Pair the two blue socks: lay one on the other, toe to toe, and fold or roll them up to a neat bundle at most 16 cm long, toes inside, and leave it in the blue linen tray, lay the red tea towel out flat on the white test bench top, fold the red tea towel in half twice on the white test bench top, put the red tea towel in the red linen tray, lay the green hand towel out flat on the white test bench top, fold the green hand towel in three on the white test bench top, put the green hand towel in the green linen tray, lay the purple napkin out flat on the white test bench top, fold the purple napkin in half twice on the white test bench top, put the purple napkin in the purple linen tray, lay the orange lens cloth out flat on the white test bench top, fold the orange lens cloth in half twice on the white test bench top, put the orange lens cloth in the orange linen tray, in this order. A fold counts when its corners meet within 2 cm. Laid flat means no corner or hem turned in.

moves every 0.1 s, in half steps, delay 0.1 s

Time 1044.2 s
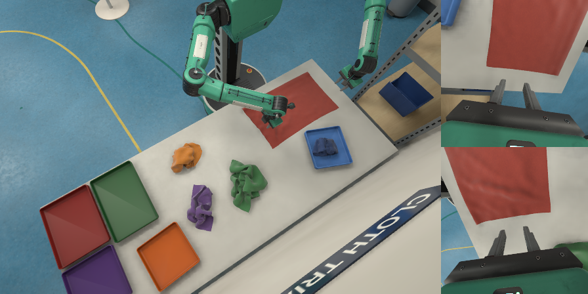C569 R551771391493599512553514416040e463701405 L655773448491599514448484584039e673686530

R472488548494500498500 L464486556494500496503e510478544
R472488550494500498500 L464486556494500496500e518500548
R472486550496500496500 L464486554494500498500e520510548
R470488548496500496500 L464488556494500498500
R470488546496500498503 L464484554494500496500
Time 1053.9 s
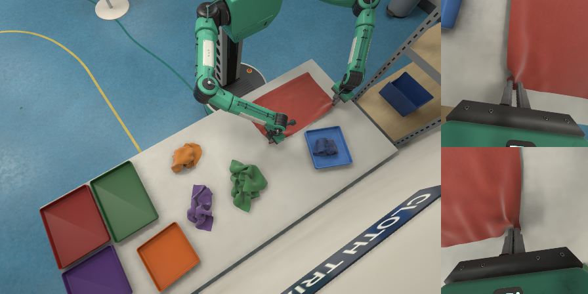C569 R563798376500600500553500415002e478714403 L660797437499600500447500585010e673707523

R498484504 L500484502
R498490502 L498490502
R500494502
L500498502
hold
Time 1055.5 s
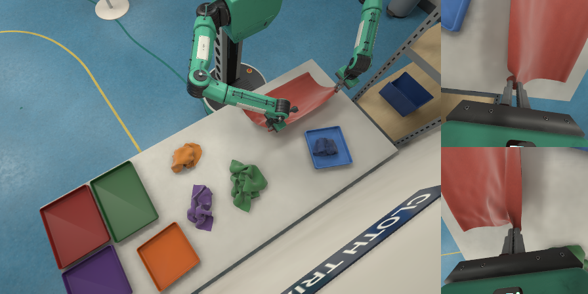C569 R559774385496600507553508416002e472704404 L654774445495600506447492584010e675697530

R480424532508500504500e490470504 L480426534508500504500e500470514
R482422532508500506500e492470504 L478424534508500506500e500470514
R480424534508500506500e492472506 L478424534508500506500e498470514
R478426534508500504500e488472506 L476426536508500504500
R474428536506500502500e482474508 L476428538506500502500
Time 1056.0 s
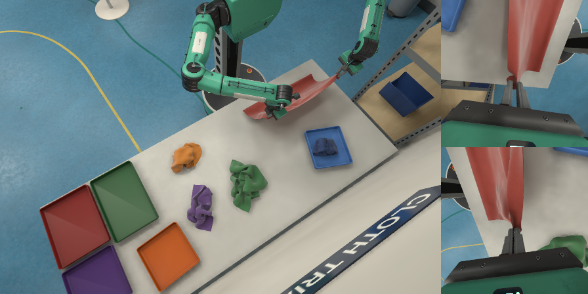C569 R553752394491599514552517416002e466694406 L648752454491599514447483583010e675685537

R472428540e480472508 L474428540
R472434544502500502500e478476508 L472432544502500502500
R472434546502500502500e480474510 L472432546502500502500
R472436546 L472436548
R472434546502500502500 L472434546502500502500
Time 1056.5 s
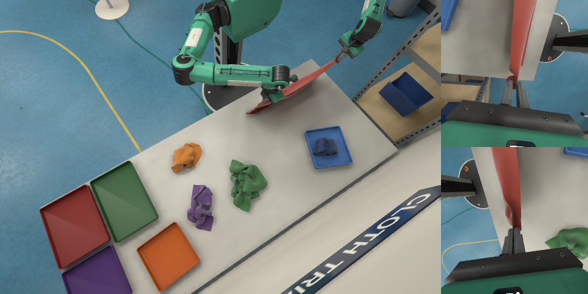C569 R546734405490598515552518417002e458686409 L641734466490598515448481583010e676678546

R472434548 L470434546502500502500
R470436548504500502500 L470436546
R468440550e480474512 L470442550504500502500e496474526
R468448554e478476514 L466448552e494476526
R464458558502498502500e476482514 L464456556e496482530
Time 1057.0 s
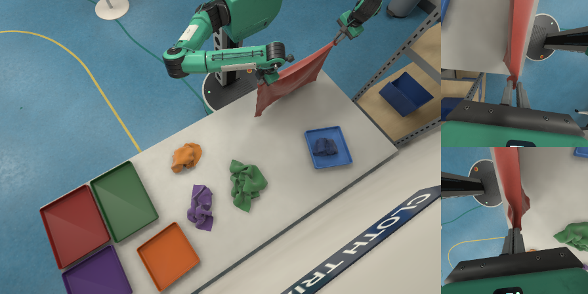C569 R539719416489598517552520417002e453681411 L634720477489598517448479583010e675673553

R462468562 L462466560502500500500e500490532
R460478566504500502500 L458478566e502494534
R458488570 L456488570504500502500e502498536
R456492572 L456492572e502500536
R454492572502500502500 L456492572502500502500e502500536
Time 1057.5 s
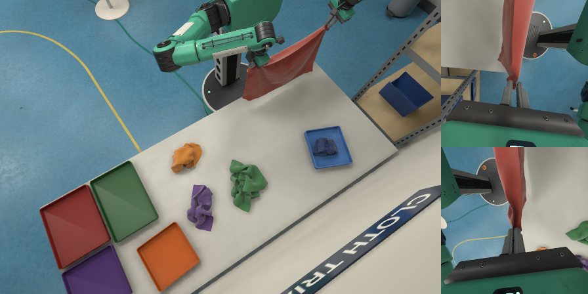C569 R528713434488598519552522417002e445678415 L624713494488598519448478582010e675670563

R454492572504500502500 L454492572502500502500e502498536
R456492570 L456492568e500500532
R464494558 L464494556502500502500e500500526
R474496542 L474496542e500500518
R486498522502500502500 L486498522502500502500e500500508
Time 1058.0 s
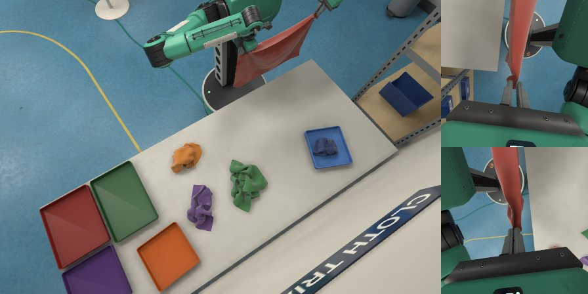C569 R517712451488597520552523418002e435677420 L612712511487597520448477582010e675669574

hold
hold
hold
hold
hold
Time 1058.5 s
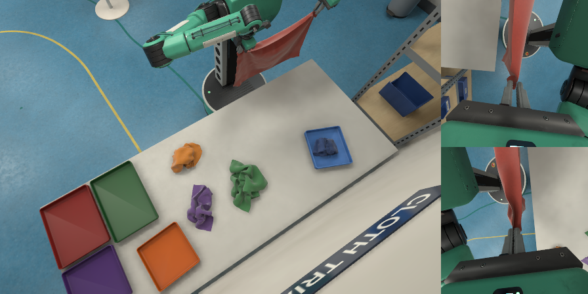C569 R516712452487597521551524418002e435677420 L612712512487597521448475582010e675669574

L500498502
hold
hold
hold
hold
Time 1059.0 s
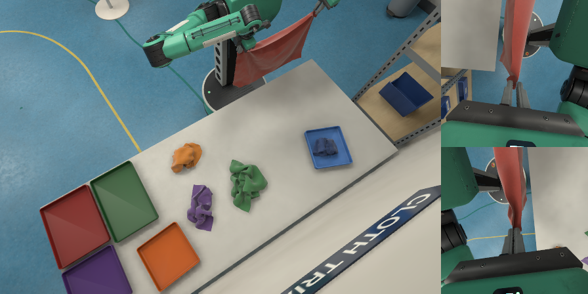C569 R516712452487597520551524418002e435677420 L612712512487597520448476582010e675670574

hold
hold
hold
hold
hold
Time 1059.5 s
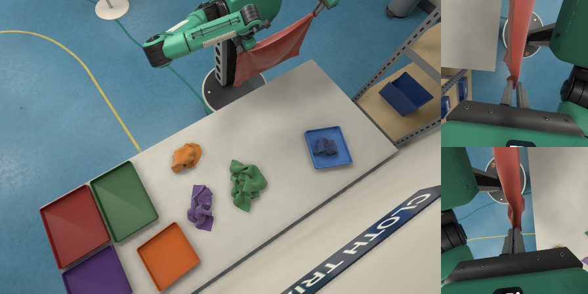C569 R516712452487597520551524418002e435677420 L612712512487597520448476582010e675670574

hold
hold
hold
hold
hold
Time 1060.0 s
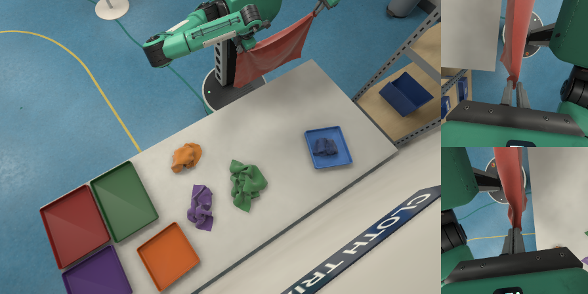C569 R516712452487597520551524418002e435677420 L612712512487597520448476582010e675670574

hold
hold
hold
hold
hold
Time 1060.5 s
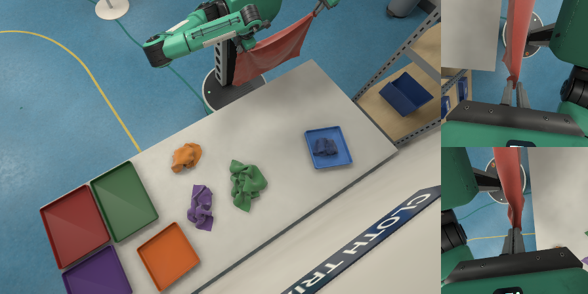C569 R516712452487597520551524418002e435677420 L612712512487597520448476582010e675670574

hold
hold
hold
hold
hold
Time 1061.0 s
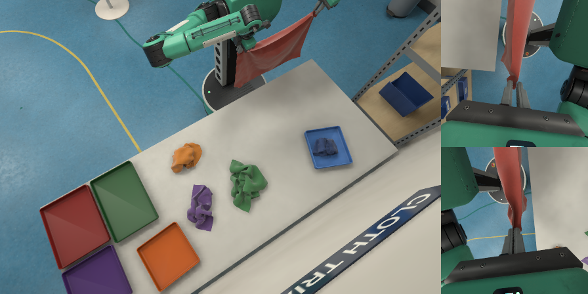C569 R516712452487597520551524418002e435677420 L612712512487597520448476582010e675670574

hold
hold
hold
hold
hold
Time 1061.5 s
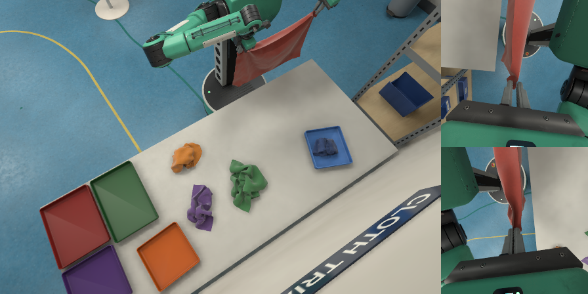C569 R516712452487597520551524418002e435677420 L612712512487597520448476582010e675670574

hold
R500510502 L498510502
R500524502502500500500 L498524502
R500540502 L498542502502500502500
R500550502502500500500 L498552502
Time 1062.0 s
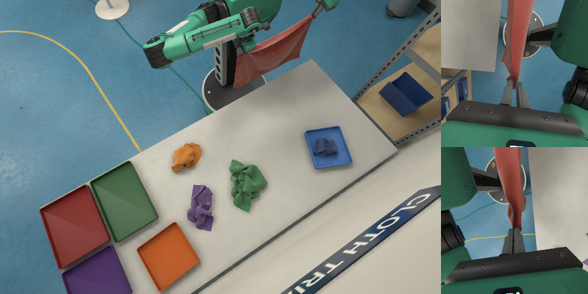C569 R516716452487597521551525418002e435678419 L612715512487597521448475582010e676671574

R498556502 L498556502
R500556502502500502500 L498556500500500500500e506516492
R500554502 L498556500502500502500e506514490
R502552500502500500500 L500554500
R506548494502500500500 L504550494502500500500
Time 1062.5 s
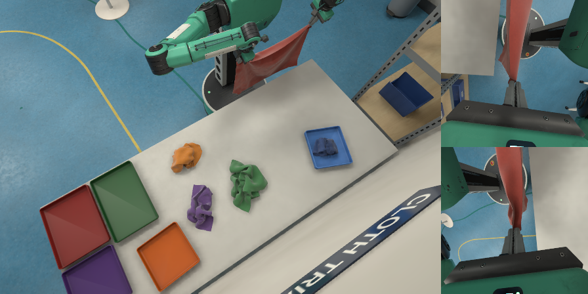C569 R517731452485596523551527418002e435685417 L612731512485596523449473581002e678676572

R510542486 L508544486502500500500
R516534474502500502500e514510490 L514536478
R520528466 L518530470502500502500
R524522462502500502500 L522524464
R526520458 L526522460502500502500e500506470
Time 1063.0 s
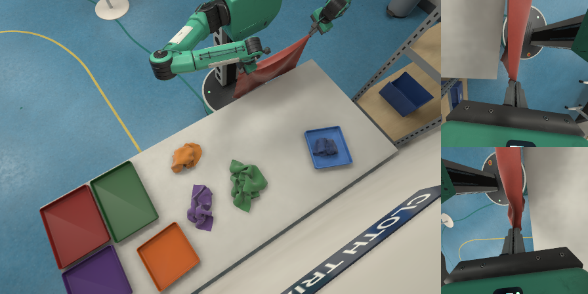C569 R521741445484596525551529419002e438689415 L615741506484595525449470581002e680681567

R526520458502500500500 L528520458e500504470
R526520458502500500500 L528520458502500500500e500506468
R526520458502500502500 L526522458502500502500e498510466
R526522456502500502500 L526522456502500502500
R526522458502500502500 L526522458
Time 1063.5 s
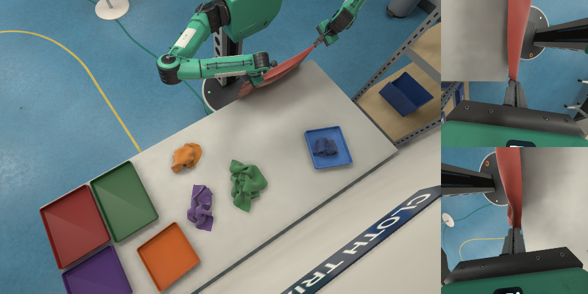C569 R528747433483595527550532420002e444692411 L623748494482595527450467580002e680683559

R526522460502500500500 L526522460502500500500
R526524460502498500500e532506488 L526524460
R526526460 L526526460
R526528462 L524528460
R524530462 L524530462
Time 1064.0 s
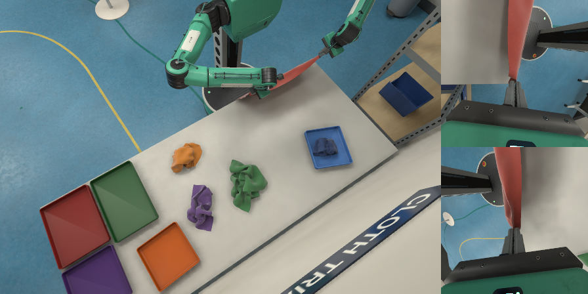C569 R536754422482594529550535421002e452694408 L630755482482594529450466580002e679686550

R522532464 L522532462e494512468
R522534464498500498500e530512492 L522534464e494512468
R524536464 L522532464498500498500e494516468
R526534464496500498500 L524534464496500498500e496518468
R522534464 L524536464e494520468
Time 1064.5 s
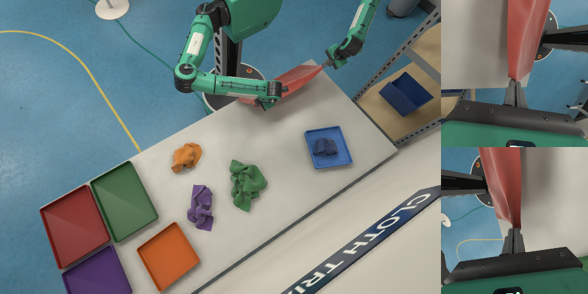C569 R543764411482594528551533420002e461699406 L637765471482594528450467580002e678691541

R522534464 L524534464e492518466
R522536464 L522536464
R524532464 L522534462498500498500
R522534464498500498500 L524534462
R522532464 L524534462496500498500
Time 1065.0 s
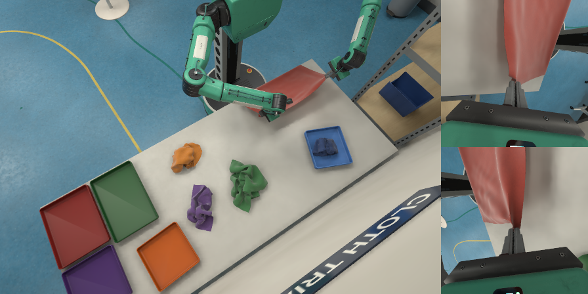C569 R549774400483595527551532420002e469704404 L644775460483595527450468580002e676696532

R522532464496500498500 L524534464496500498500
R524532464494500498500e536512496 L524534464496500498500e488518468
R524534464494500496500 L524534464494500496500
R524534464492500496500 L522534462492500494500
R522536464492500496500 L522534462492500496500
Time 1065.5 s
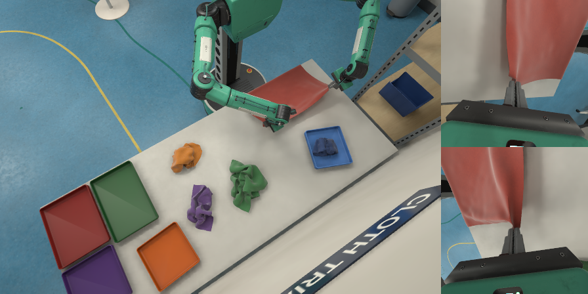C569 R556784390485596523551528419002e477708403 L650785450485596523449472581002e673702525

R522534462494500496500 L522532462492500496500
R522534460494500494500 L524534464492500494500
R524534462492500494500 L524534462492500494500e482520466
R526528460488500494500e534512502 L526530460490500494500
R526524462486500492500 L524524460486500492500
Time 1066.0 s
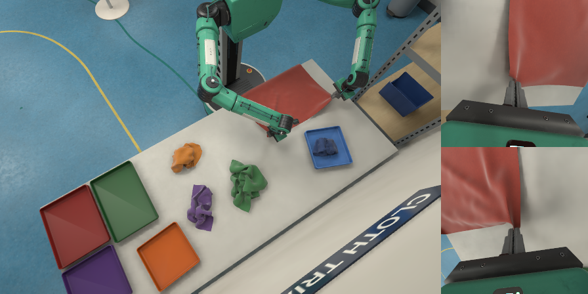C569 R562792380489598518552521417002e483713403 L656793440488598518448479583002e671706519

R522514468486500492500 L522516468486500490500
R514510478488500492500 L514510476488500492500
R506506490 L506506488
hold
hold
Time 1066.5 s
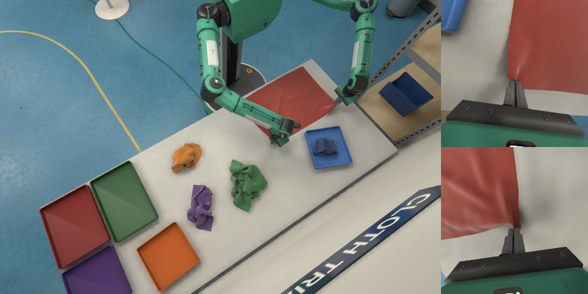C569 R566796374494599509553511416002e486715403 L660797434494599509447489584002e669709516

R500496502
hold
hold
hold
R498506502496500498500 L500504502496500498500
R498514500492500496500 L502510502492500496500
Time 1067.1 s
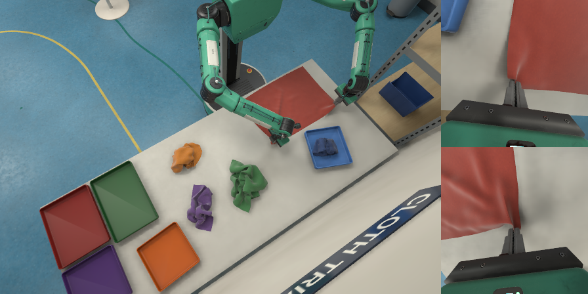C569 R566796374494599509553511416002e486715403 L661797434494599509447490584002e669709516

R498518500492500494500 L502514502492500494500
R498516498492500494515 L502512500492500494510
R498510496496500496510 L502506498
R502500494498500498520 L504500496498500500510
R504496494 L506498492
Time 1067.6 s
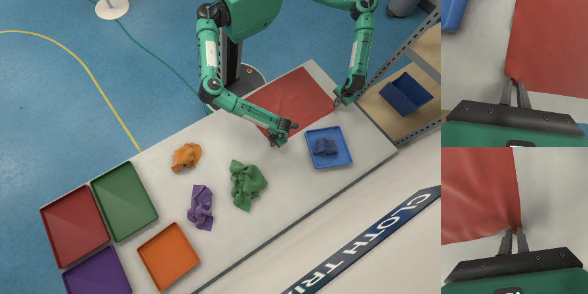C569 R566800373498600503553504416021e484716403 L662800433498600503447496585022e670710518

R506498494500500500511 L506498492500500500510
R504498492 L504498492
R504496492 L504494494500500500503
R504484496498500500500 L504482496
R502468500496500500508 L502468498498500498505
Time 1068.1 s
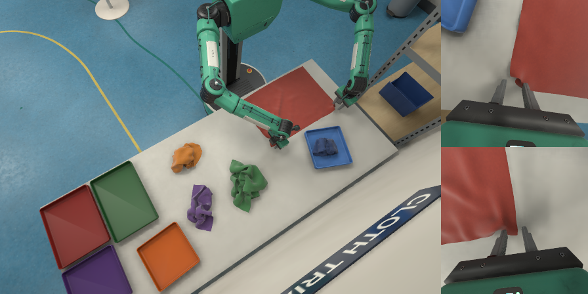C569 R568799370498600503553504415032e486716403 L663799431497600503447496585035e669711517

R498448500496500498500 L502450502496500496500e502472506
R492436504496500496500e484466498 L498438508494500496500e506464514
R482440518 L490440524e512466526
R472448534498500500503 L482448540500500500503e516470536
R468454544 L476452548e516470538
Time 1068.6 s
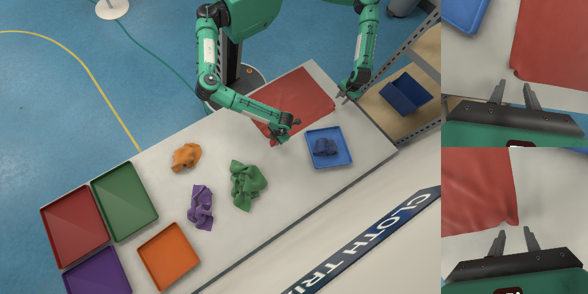C569 R565786373500600500553500415043e481709403 L662786433500600500447500585043e671703521

R466458546 L474454550e514472538
R464458548 L472458552e514474540
R464458548502500500503 L472460554500500500503
R464466550 L468464554
R464474554 L466474556
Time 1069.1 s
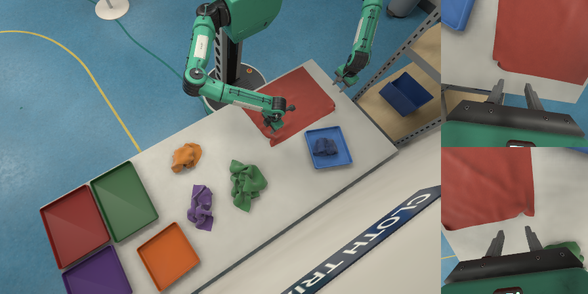C569 R555775386500600500553500415046e465701405 L654774448500600500447500585046e677694536

R464482556500500500500 L464482558
R462488558 L464488560e508488536
R462492562 L462492562e506488536
R462492562e466494510 L462494562e508494536
R462494562e468492510 L462494562e508496534
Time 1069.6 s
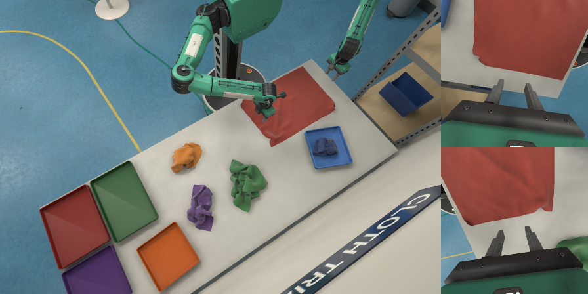C569 R545772402500600500553500415046e453700407 L644772464500600500447500585046e679691547

R462494562 L462492562
R460496560 L462494562
R460492560 L462494560
R462492562 L462494560
R462494562 L462494560e502496528
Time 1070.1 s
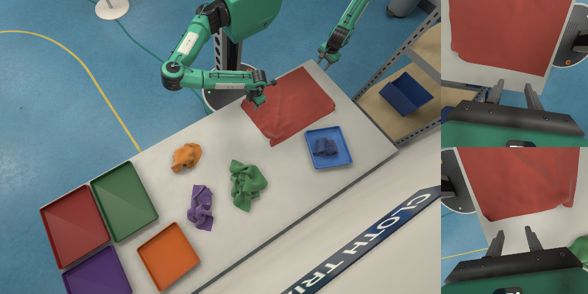C569 R535770418500600500553500415046e443700410 L634770480500600500447500585046e681691557

R462494560e472496512 L462494560e502494526
R462494556e474494512 L462494558e502498524
R470494548 L468496548e502500520
R478496536 L478498536
R488498520 L488498520
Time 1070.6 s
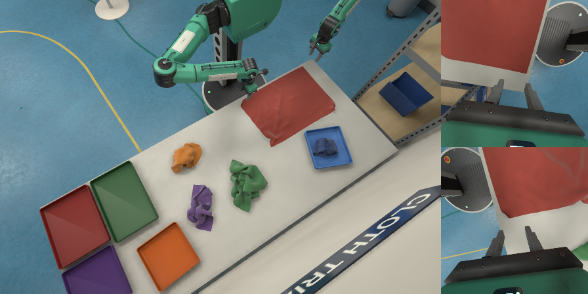C569 R527769431500600500553500415046e436699413 L626769493500600500447500585046e682690564

hold
hold
hold
R502502502500504498500 L506502488500502502500
R504508504502508494500 L514506472498506504500
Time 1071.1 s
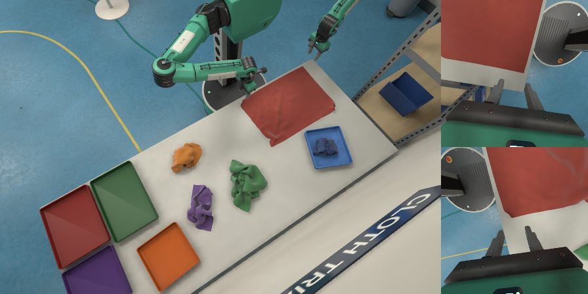C569 R526769432500600500553500415046e436700414 L626769494500600500447500585046e682690564

R506518506502512492500 L524510452496510508500
R506522506502516488500 L528514438496512510500
R508524506504518486500 L532516430496514510500e498510464
R508524506504518486500 L532516430494514510500e498510462
R508526506504518488500 L532514432494514510500e498514464
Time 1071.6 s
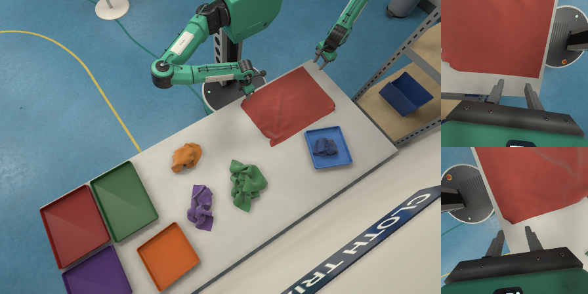C569 R528775433510599502541498409046e433703414 L633773479491600498457498590046e682693559

R508524506502518488500 L534516432494514510500
R508526506502518486500 L534516432496514510500
R508522506504518486500 L532514432494514510500
R508524508504518486500 L530516432494514508500e492520452
R508524506502518486500 L532518432494514508500e490520450
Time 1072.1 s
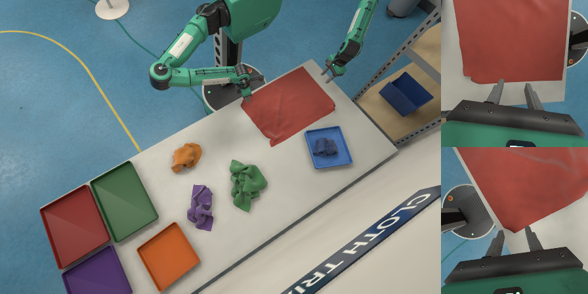C569 R531783434523597502523497403046e429709416 L643778458480598496470498595046e681699546

R508526506502518488500 L530518434494514510500e490526450
R508524506504518488500 L528520436496516510500
R508524508504516486500 L522530442496520512500
R508526506504516486500 L514540446496524516500
R508524506502518488500 L510544450496526518500
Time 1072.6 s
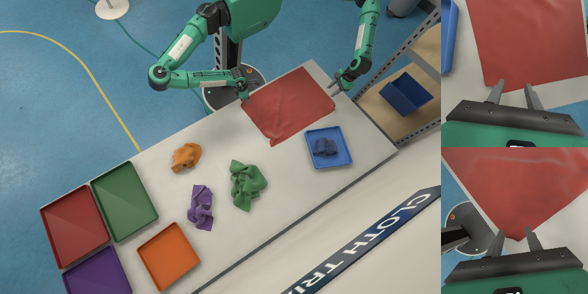C569 R533789435534594501508498400046e427713418 L649785442470595497485499599046e678706535

R508522506502518488500 L510546454498526518500
R506518506502514490500 L508538464498522514500
R504512506502510492500 L504526474498516510500
R502506506 L502512488
R502500504500502498500
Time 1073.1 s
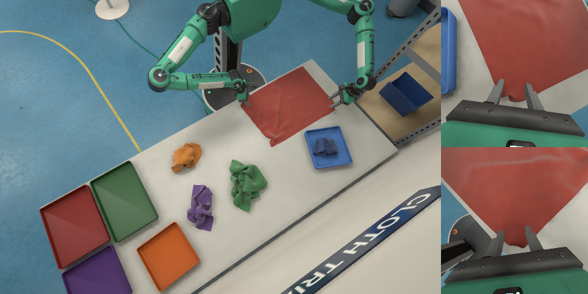C569 R535794436542591498495500400046e425718419 L651795432457590503505500600046e672719521

R500498502 L500498502
hold
R500500502500498500503
R500500500498494502500 L500498502500494498500e498494494
R500498500498488504492 L502498502502486496500e502490500
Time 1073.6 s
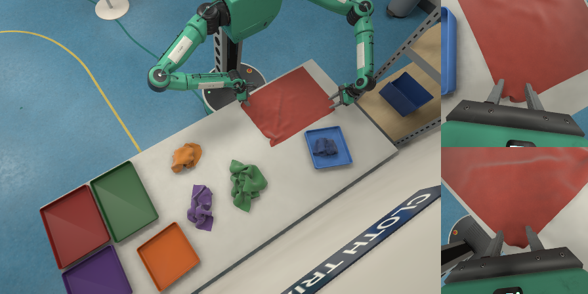C569 R535795436542591498496500400049e425718419 L651795432458591502504500600046e671720521

R500498500496480506500e514490490 L502498504504478494500e504490506
R500498500494474508497 L502500506506474494500e504492506
R500496498494472508500 L504494504506472492500
R498500500494472510496 L504500506506470492503
R500498500494470510500 L502498506506470492500
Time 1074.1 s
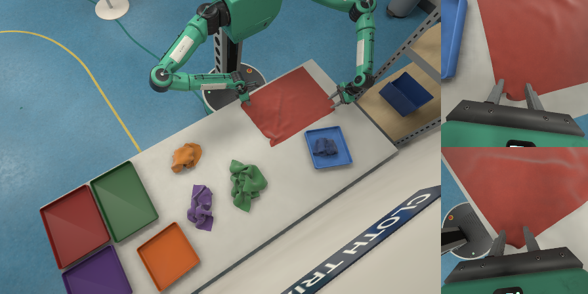C569 R535795435535594503519496402035e429715416 L652795432464593497479495598049e673715523

R500498500494470508497 L504498506506470492495
R500498498494472508500 L504498506506470492500
R500498498494472510497 L502498506506470492500
R498498498496470510500 L502498504506470492500e496482494
R498498498496472508497 L504498504506470492500
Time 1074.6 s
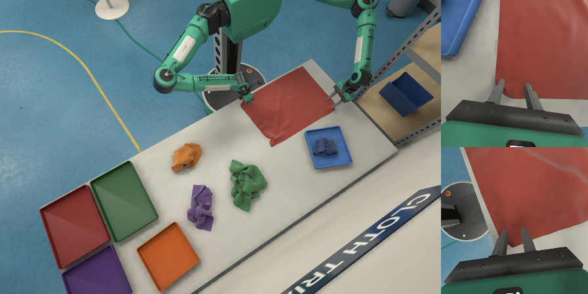C569 R535794435526596507546494411029e434712414 L653795433472596493452492588044e674711525

R500498498494472508500 L504498504506470490500
R500498500494472510497 L502498506506470490500
R500498500494472510500 L502498506506470492503
R500498500494472508497 L502498506506470492500
R498498498494472508500 L504498504508472492495e492482488
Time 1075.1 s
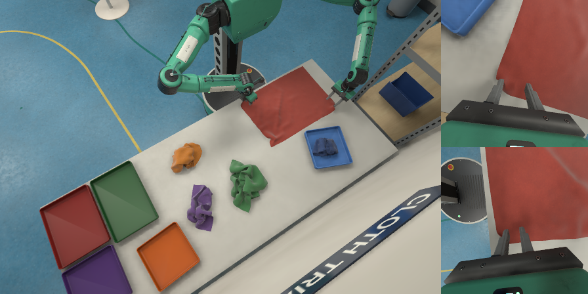C569 R535794434516598507568495427020e440710411 L654795434482598493429493570047e674707525

R498498500494470508497 L502496504508472492500e490482484
R500498498494470510500 L502498504506470492500e490484486
R500500498494472510497e532492490 L502498506506470492504
R500498498494472508500e530484490 L504496504506470492500
R500496500494472508497 L504498504506470492500
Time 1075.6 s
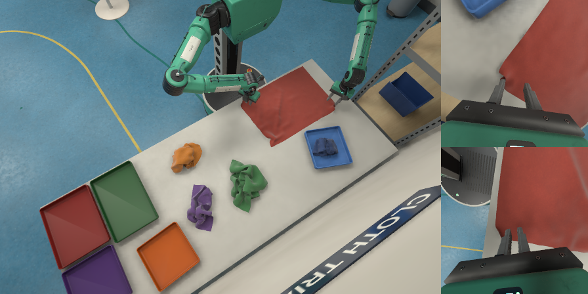C569 R535795433507600506584497446014e446708409 L655795435490599495414494550041e672703523

R498498500494472510500 L502498504506470492500
R498502500496472510500 L502504506506472492500
R500506498496474508500 L502504504506474492500
R500516500496480506500 L502512504506478494503
R498524500 L500522504504486496500
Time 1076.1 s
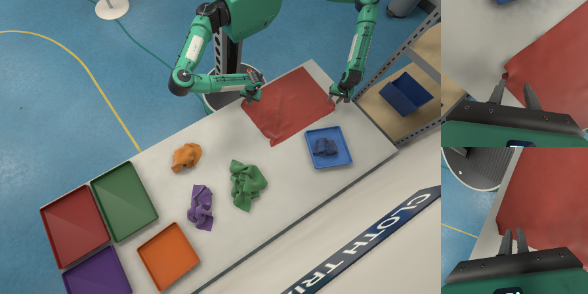C569 R535796433497600502595503470011e454706406 L656796436499600500403499524044e669699518

R498526502498496500503 L500526502500496498496
R500518502 L498518502
R500506502500500500496
R500498502
hold
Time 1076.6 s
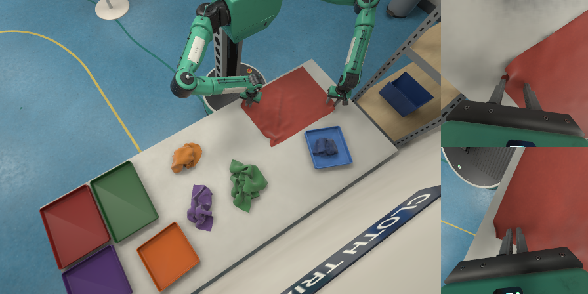C569 R535800432497600501596503471009e455708406 L656801436500600500403500522040e669701517

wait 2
L500498502
R500500502 L500500502
R500502502 L500502502
L500502502
R498502502 L500502502
L498502502
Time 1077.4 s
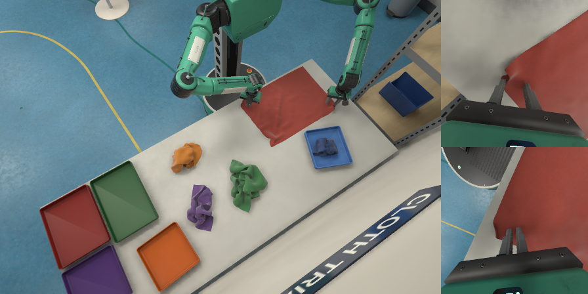C569 R535801432497600501596503471009e455709406 L656801436500600500403500522040e669702517

R498502502 L498502502
L498502502
R498502502500500500507 L500502502500500500504
R494502504 L502502502
R492502504500500500508 L504502502500500500504
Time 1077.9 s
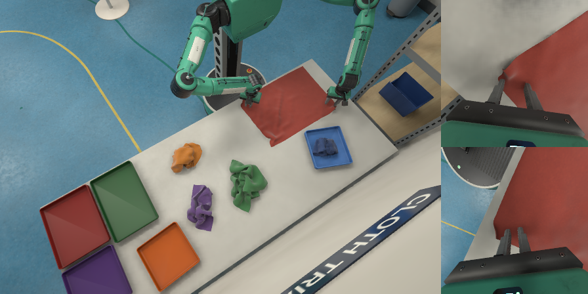C569 R534802433497600501596503471016e455709406 L656802436500600500403500522044e669702517

R490500504 L504502500
R490500504500500500508 L504502500500500500504
R490502504 L504502500
R492502504500500500508 L504502502500500500504
R492502504 L504502502
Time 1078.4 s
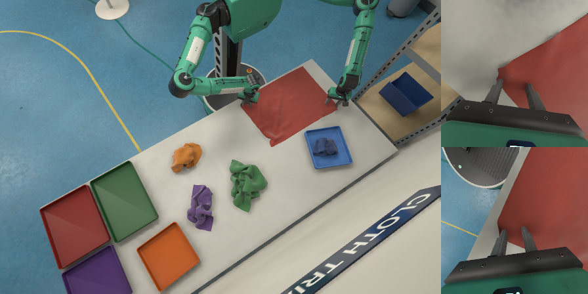C569 R532802433497600501596503471040e452710407 L657803435500600500403500523055e669703517

R490502504498500500508 L506502502500500500504
R490502506
R490502506500500500508 L504502502500500500503
R490502504 L504502502
R490502504500500500508 L506502502500500500504
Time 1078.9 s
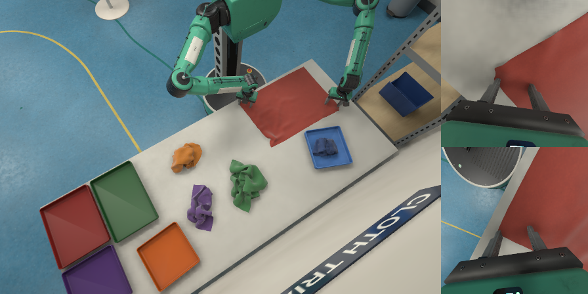C569 R529803434498600501596502471056e450710407 L658803435500600500403500523062e669704517

R490502504 L506502502
R490502504500500502508 L504502502500500500504
R488500506 L504502502
L504502502
hold
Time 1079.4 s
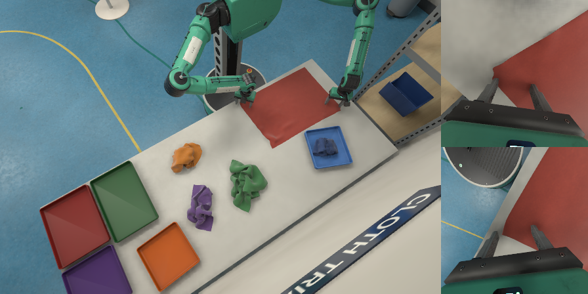C569 R527803435498600500596502471072e447710408 L659803435500600499403500523070e669704517

R498502502 L502502502
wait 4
R498490502 L500486502502500500497
R498476502502500502503 L500468504502500500494
R498460502 L498446508500502502497
R498450502500502500492 L492434518498508502500
